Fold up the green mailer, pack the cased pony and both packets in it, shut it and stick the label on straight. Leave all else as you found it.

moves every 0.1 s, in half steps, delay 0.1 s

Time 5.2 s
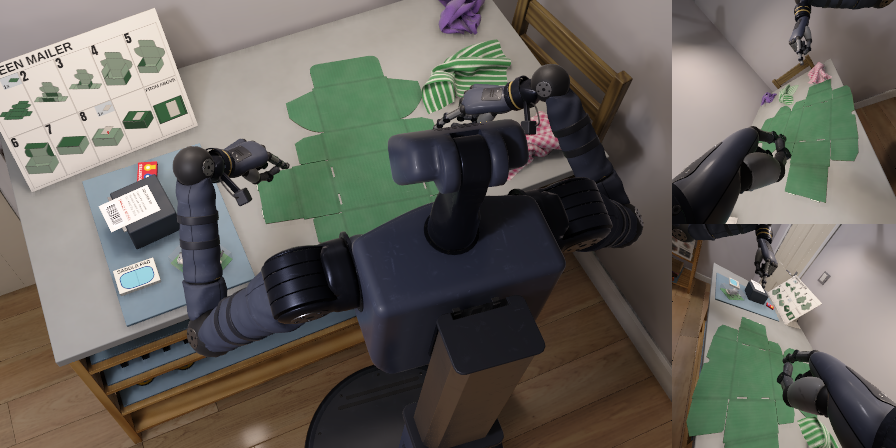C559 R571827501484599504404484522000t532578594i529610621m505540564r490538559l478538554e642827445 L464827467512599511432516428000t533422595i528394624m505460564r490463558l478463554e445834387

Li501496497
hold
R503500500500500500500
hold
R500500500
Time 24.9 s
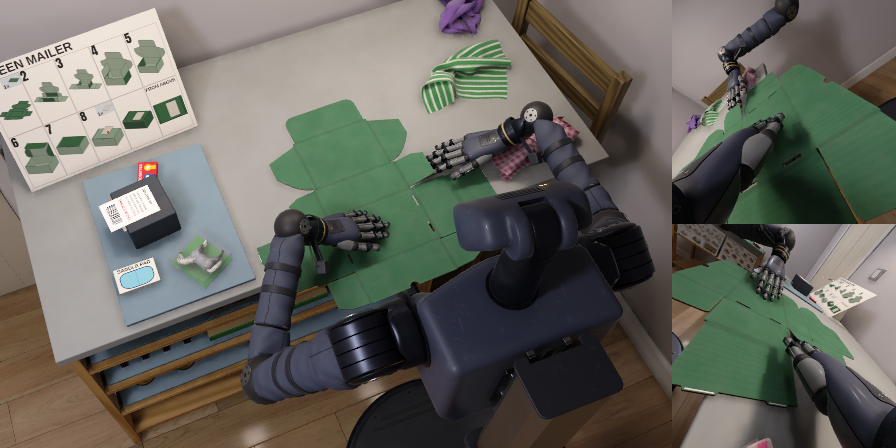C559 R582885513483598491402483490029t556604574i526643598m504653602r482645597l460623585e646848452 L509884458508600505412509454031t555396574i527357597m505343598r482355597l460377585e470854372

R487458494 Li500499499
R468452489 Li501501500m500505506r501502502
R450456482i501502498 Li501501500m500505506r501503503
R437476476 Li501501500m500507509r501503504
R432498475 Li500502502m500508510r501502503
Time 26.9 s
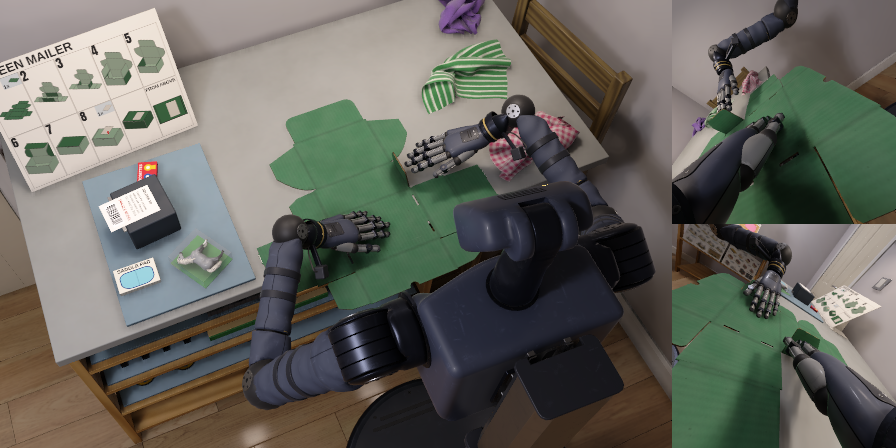C559 R572875509484598492403483486030t556604574i527644597m503654602r482645597l460623585e641848455 L509885458511599508412514454031t555396574i527357597m504345599r482356598l460377585e471855370

R555486421507484501500m501500500 L487500487490498512500
R542494405507484501500 L475478480490496512500
R522502394507488498500 L460458473492492509500m500514514r501504504
R508506390507492498500 L447446470493490505500i500498498m500511510r499498499
R495512390508496499500 L428456472496488499500i500496496m500501501r499496496e469476469
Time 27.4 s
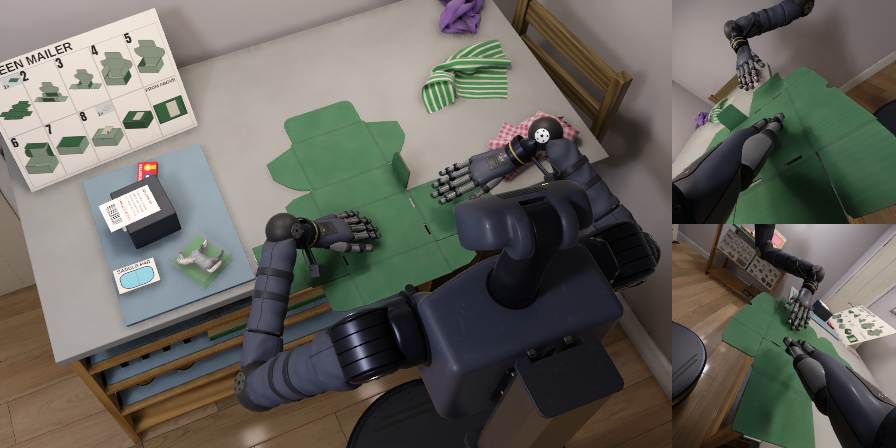C559 R583872486485599497405485472030t556604574i527644597m505654602r482645597l460623585e658850441 L503879454508600505414509450022t555396574i527361601m504358613r484360603l460377585e467853367

R487516393510500498500 L408476476499486494500m500490490r499495495e472476462
R484520399508500496500 L394492481499486492500m500488488e475476461
R484522409507500498500 L386498487500486490500m500492492
R487518427504500498500e509510448 L386502494500486490500m500496496
R492512450504500498500e505508463 L389506502499488492500m500498498
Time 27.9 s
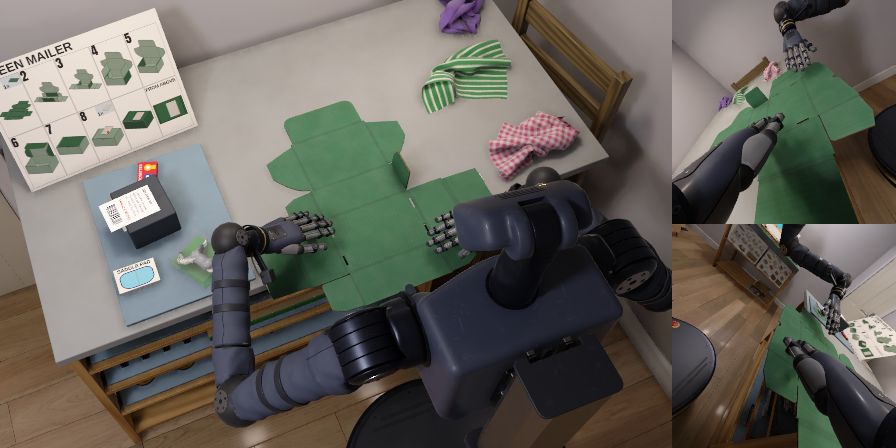C559 R579877459487599505405489470030t556604574i527644597m505654602r482645597l460623585e666853422 L477874449514599506422515440029t555396574i527357597m504348603r483355597l460377585e460846358

R498506475e502502481 L401510523498492496500
R499502492 L417512538498496499500
L440512539
L459510528
L479506513
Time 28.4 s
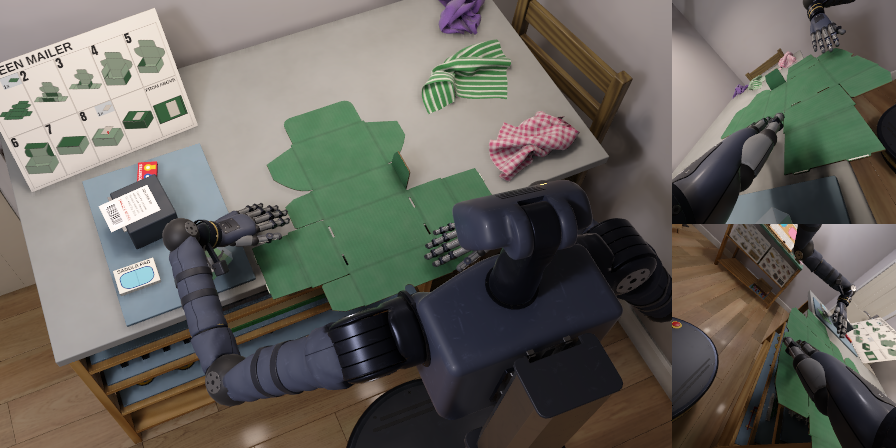C559 R579878455488599507405490470030t556604574i527644597m505654602r482645597l460623585e667854417 L456876455518598506425518436030t555396574i527357597m504347602r483355597l460377585e456842367

hold
hold
hold
R497516497 L494518501
R494530495 L492534501500502500500
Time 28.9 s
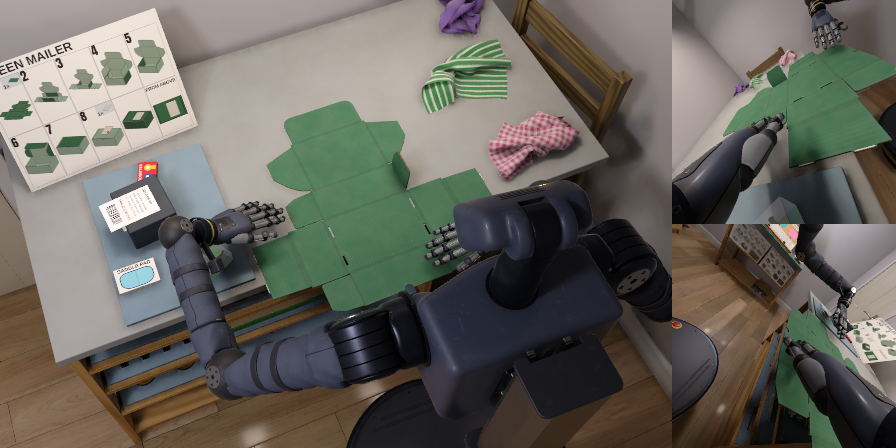C559 R579878454488599507405490470030t556604574i527644597m505654602r482645597l460623585e667854417 L454877457517598506425517436030t555396574i527357597m504347602r483355597l460377585e455842370

R492538491 L493538502
R493538489500502500500 L493532502500502500500
R495536491 L496520502
R495530493
R495520496
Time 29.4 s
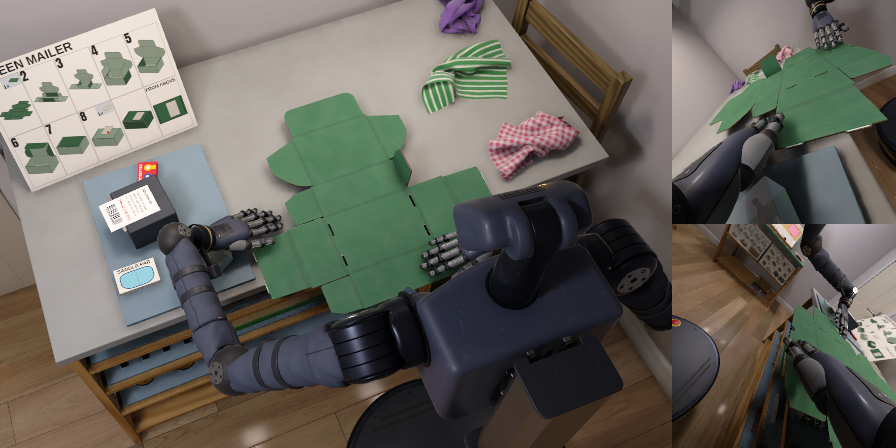C559 R577888452488599507405490471030t556604574i527644597m504654601r482645597l460623585e666855413 L452885457518598505424517437030t555396574i527357597m504346602r483355597l460377585e457843372

L502500501
L513500506
Rm500499500 L525500513
L537500518
Rm500499501 L540500520
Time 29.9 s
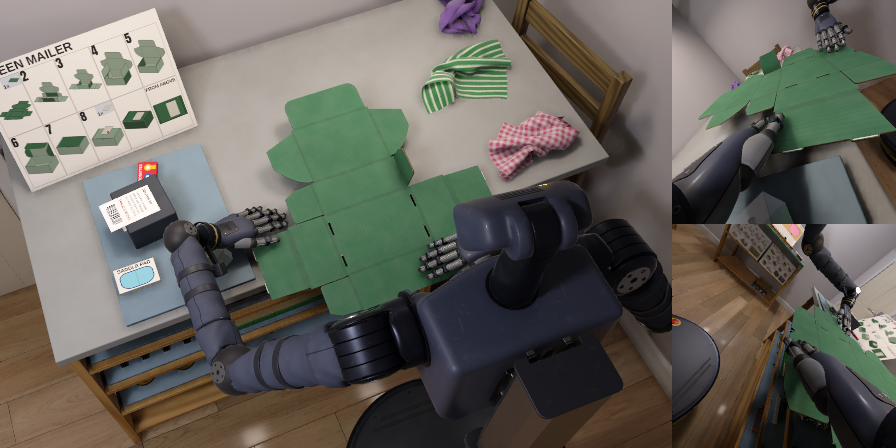C559 R576889452488599507405490471030t556604574i527644597m504654601r482645597l460623585e666855412 L455885459518598505424517437030t555396574i527357597m504346602r483355597l460377585e458843372

L537502518
R500496503 L529502516
R498478512495500496500 Li500499499
R495458522492498494500e478506546 L505500504
R487444538489496491500e463506570
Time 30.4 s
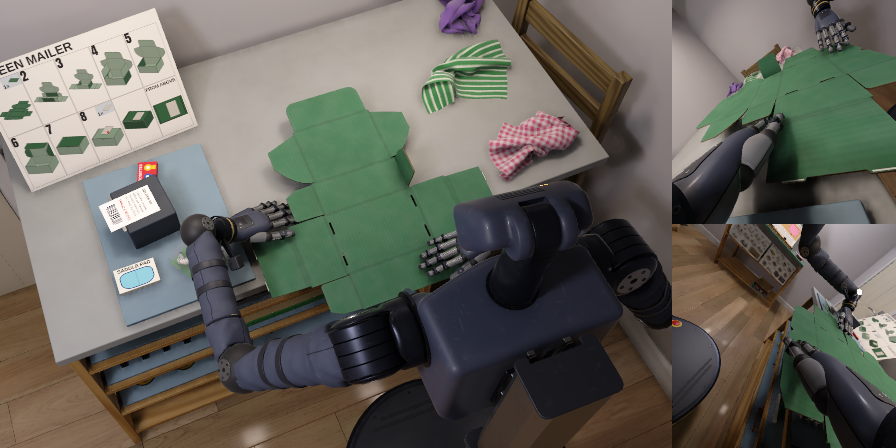C559 R576886454489599505405491471029t556604574i527644597m505653602r482645597l460623585e665855414 L462885462518598505424517437030t555396574i527356597m504346602r483355597l460377585e460846374

R477442553489496491500e449504587
R460460574492498494500e436504590 Li500499498
R446484585e427504580
R446498582
R457506568 Li500499498
